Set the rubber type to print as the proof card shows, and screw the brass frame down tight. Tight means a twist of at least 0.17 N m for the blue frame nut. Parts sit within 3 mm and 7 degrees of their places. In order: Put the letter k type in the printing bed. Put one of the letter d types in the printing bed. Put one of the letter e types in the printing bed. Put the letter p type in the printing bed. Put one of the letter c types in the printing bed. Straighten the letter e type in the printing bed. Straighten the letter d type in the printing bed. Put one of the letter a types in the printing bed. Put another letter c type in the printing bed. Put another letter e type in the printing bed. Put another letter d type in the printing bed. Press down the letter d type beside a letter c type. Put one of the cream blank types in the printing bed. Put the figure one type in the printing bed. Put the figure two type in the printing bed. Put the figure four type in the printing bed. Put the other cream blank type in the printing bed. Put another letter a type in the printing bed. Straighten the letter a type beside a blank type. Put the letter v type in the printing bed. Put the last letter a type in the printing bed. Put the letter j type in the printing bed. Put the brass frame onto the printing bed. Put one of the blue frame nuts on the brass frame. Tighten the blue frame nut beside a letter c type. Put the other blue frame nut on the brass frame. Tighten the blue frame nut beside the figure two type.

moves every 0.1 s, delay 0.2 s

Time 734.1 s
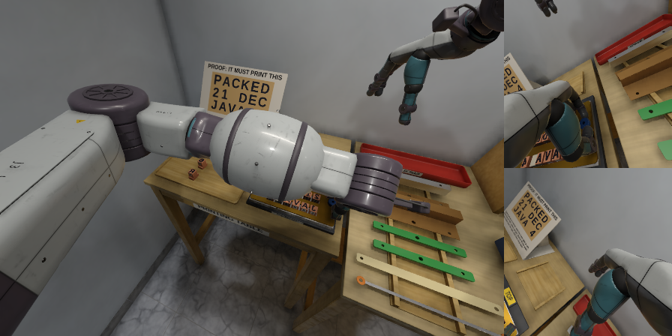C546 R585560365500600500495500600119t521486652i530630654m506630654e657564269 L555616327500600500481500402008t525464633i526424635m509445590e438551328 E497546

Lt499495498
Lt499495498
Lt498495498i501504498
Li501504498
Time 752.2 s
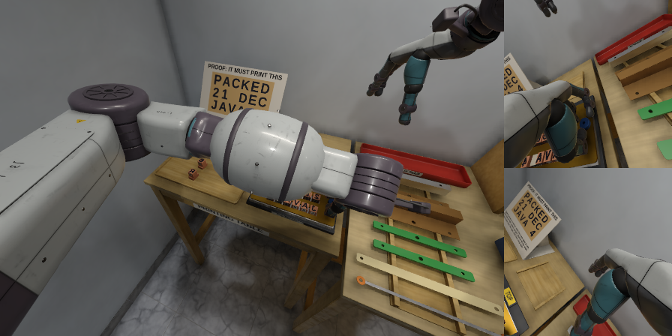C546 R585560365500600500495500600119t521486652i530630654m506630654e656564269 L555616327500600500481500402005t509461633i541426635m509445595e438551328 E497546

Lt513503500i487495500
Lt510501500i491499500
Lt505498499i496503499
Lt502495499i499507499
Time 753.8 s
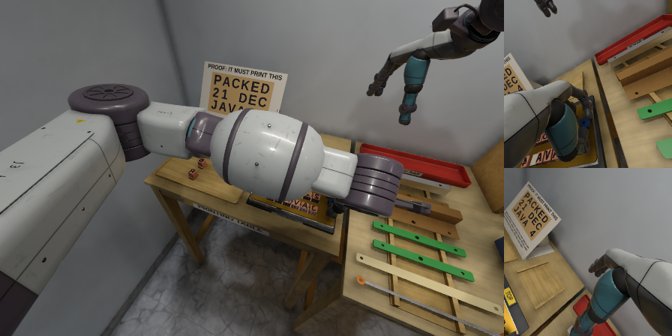C546 R585560365500600500495500600119t521486652i530630654m506630654e656564269 L555616327500600500481500402002t513460634i537431635m509445595e438551328 E497546

Lt497502499i504495500
Lt502503500i499494500
Lt509504500i492494500
Lt513504500i488494500
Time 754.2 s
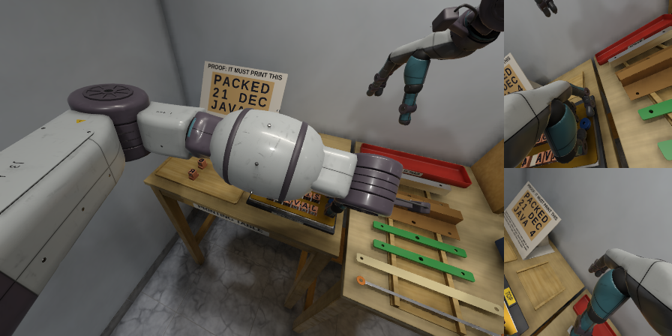C546 R585560365500600500495500600119t521486652i530630654m506630654e656564269 L555616327500600500481500402006t509462633i541426635m509445595e438551328 E497546

Lt512502500i489497500
Lt507499500i494501500
Lt503496499i498505499
Lt501494499i500508499
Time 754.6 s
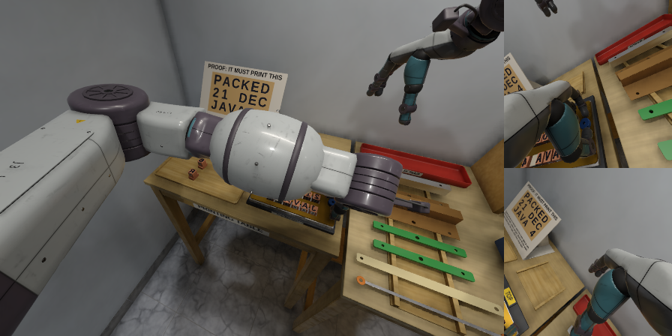C546 R585560365500600500495500600119t521486652i530630654m506630654e656564269 L555616327500600500481500402013t523466633i528420635m509445595e438551328 E497546

Lt499494499i500507499
Li501505499
Lt497495499i502505499
Lt497495498i504505498
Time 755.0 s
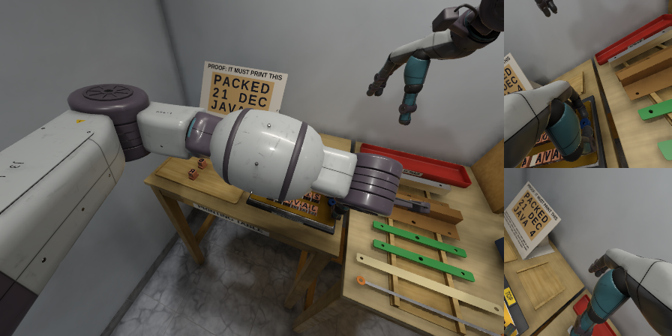C546 R585560365500600500495500600119t521486652i530630654m506630654e656564269 L555616327500600500481500402008t524463633i527424636m509445595e438551328 E497546

Lt495494498i504505498
Lt495493498i505506498
Lt495492498i504506498
Lt496492499i504506499
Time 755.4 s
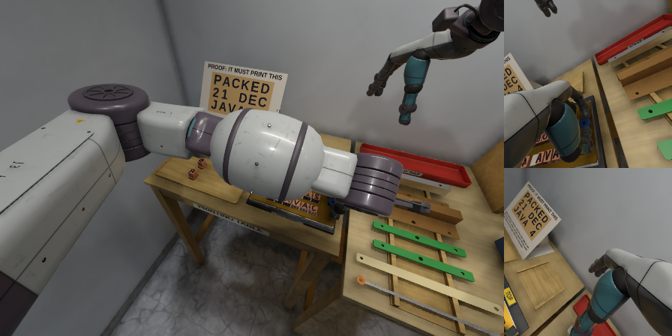C546 R585560365500600500495500600119t521486652i530630654m506630654e656564269 L555616327500600500481500402007t519462633i532426636m509445595e438551328 E497546

Lt497492499i502505499
Lt496497500i503500501
Lt495500499i504496500
Lt496501499i504495500
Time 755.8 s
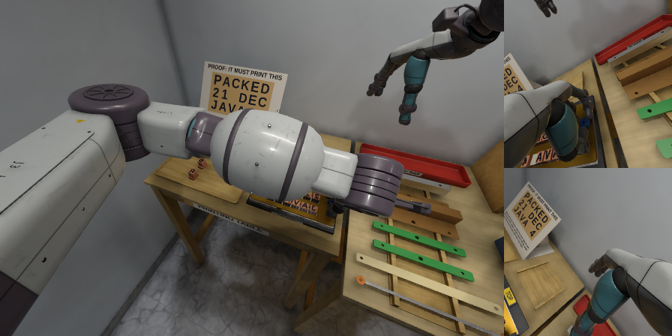C546 R585560365500600500495500600119t521486652i530630654m506630654e656564269 L556616327500600500481500402002t513460634i537431635m509445595e439551328 E497546

Lt500503499i501495500
Lt507504500i495494500
Lt512504500i489494500
Lt513503500i488495500
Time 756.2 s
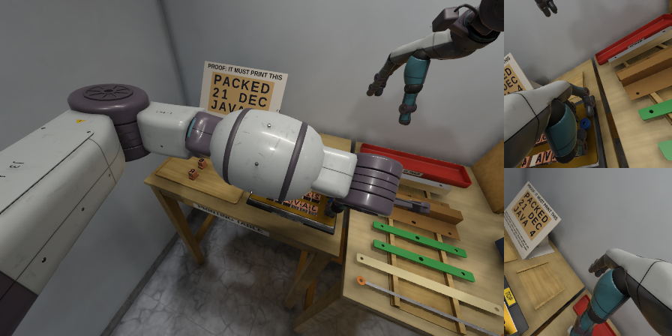C546 R585560365500600500495500600119t521486652i530630654m506630654e656564269 L555616327500600500481500402007t510462633i540425635m509445595e438551328 E497546

Lt509501500i492499500
Lt504498499i496504499
Lt501494499i499507499
Lt501493499i500507499
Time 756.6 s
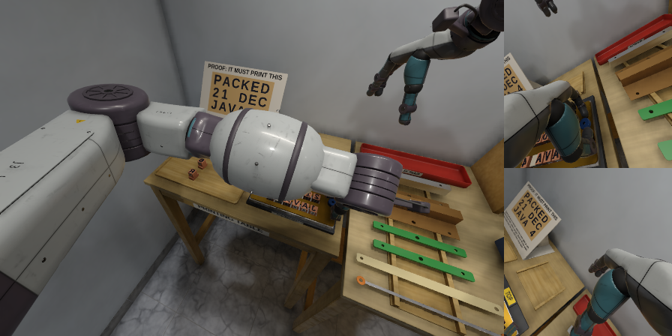C546 R585560365500600500495500600119t521486652i530630654m506630654e656564269 L555616327500600500481500402013t524466633i527420635m509445595e438551328 E497546

Lt499495499i501505499
Lt498495499i502505499
L500501500t497495499i504505499
Lt496494499i505506499
Lt495494498i505506498
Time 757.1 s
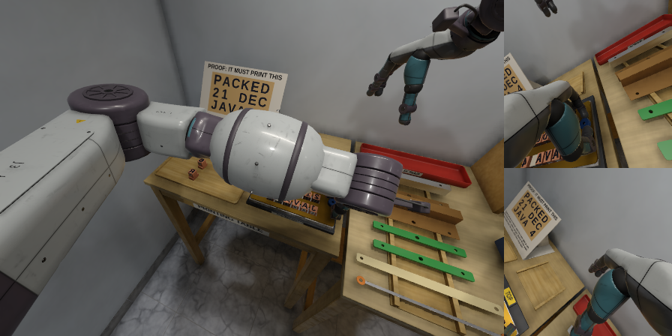C546 R585560365500600500495500600119t521486652i530630654m506630654e656564269 L555616327500600500481500402008t523463633i527424635m509445595e438551328 E497546

Lt495493498i504506498
Lt495492498i503505498
Lt496492499i502505499
hold
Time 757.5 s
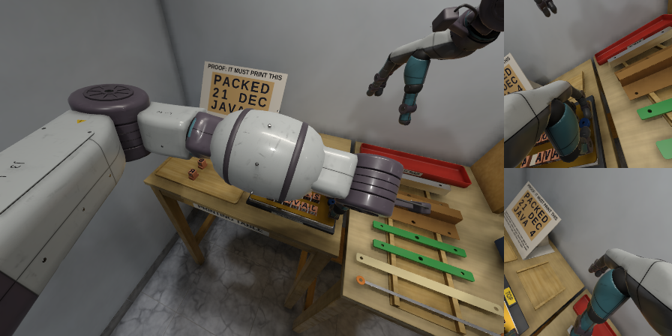C546 R585560365500600500495500600119t521486652i530630654m506630654e656564269 L556616327500600500481500402005t518462633i534428635m509445595e439551328 E497546

Lt496499500i504497501
Lt495501500i505494501
Lt496502499i503494500
Lt503503500i498494500
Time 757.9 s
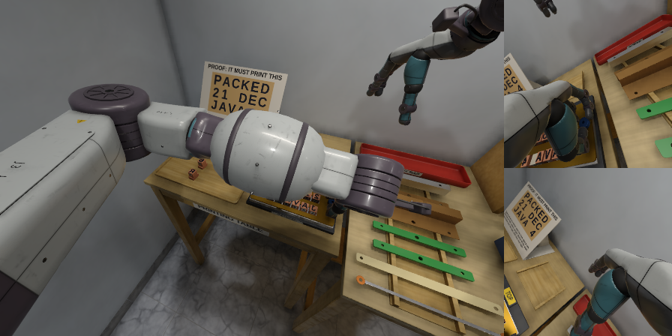C546 R585560365500600500495500600119t521486652i530630654m506630654e656564269 L556616326500600500481500402002t512460634i538431635m509445595e439551328 E497546

Lt510504500i491494500
Lt514504500i488495500
Lt511502500i490498500
Lt506499499i494502499
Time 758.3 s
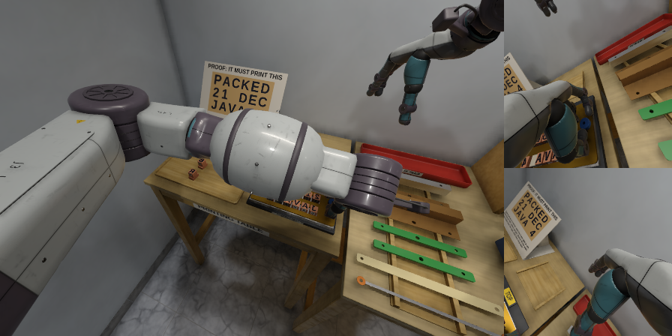C546 R585560365500600500495500600119t521486652i530630654m506630654e657564269 L555616327500600500481500402010t513464634i537422636m509445595e438551328 E497546

Lt502496499i498506499
Lt501493499i500508499
Lt500494499i501506499
Lt499495499i502505499
